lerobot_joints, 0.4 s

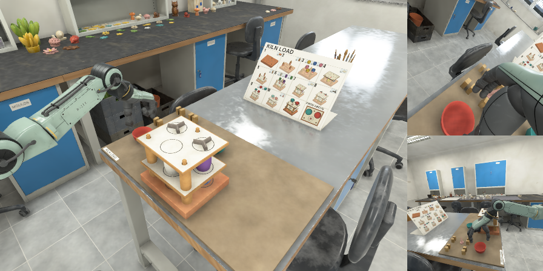R joints -18 1 105 1 -69 -2, 555 177 108, 0 0 -100, 94 34 0, 89, tips 20 2 149, 31 110 150, 8 110 150, -13 49 79. Torso joints 838. Base. Camera 214 -606 645, 51 61 -60, 77 -64 0
{"j1.pos": -17.8, "j2.pos": 1.2, "j3.pos": 104.7, "j4.pos": 1.3, "j5.pos": -69.1, "j6.pos": -2.4, "grip.pos": 77, "thumb_x.pos": 19.7, "thumb_y.pos": 2.1, "thumb_z.pos": 148.6, "index_x.pos": 30.5, "index_y.pos": 110.4, "index_z.pos": 149.7, "middle_x.pos": 8.2, "middle_y.pos": 110.4, "middle_z.pos": 149.8, "ring_x.pos": -13.1, "ring_y.pos": 48.5, "ring_z.pos": 79.5, "t1.pos": 838.0, "forward.pos": 0.0, "left.pos": 0.0, "turn_left.pos": 0.0}

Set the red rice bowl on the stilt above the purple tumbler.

{"j1.pos": -17.8, "j2.pos": 0.4, "j3.pos": 100.8, "j4.pos": 1.6, "j5.pos": -64.1, "j6.pos": -2.4, "grip.pos": 77, "thumb_x.pos": 19.7, "thumb_y.pos": 2.1, "thumb_z.pos": 148.6, "index_x.pos": 30.5, "index_y.pos": 110.2, "index_z.pos": 149.7, "middle_x.pos": 8.2, "middle_y.pos": 109.8, "middle_z.pos": 149.6, "ring_x.pos": -13.2, "ring_y.pos": 48.5, "ring_z.pos": 79.6, "t1.pos": 838.0, "forward.pos": 0.1, "left.pos": 0.0, "turn_left.pos": 0.0}
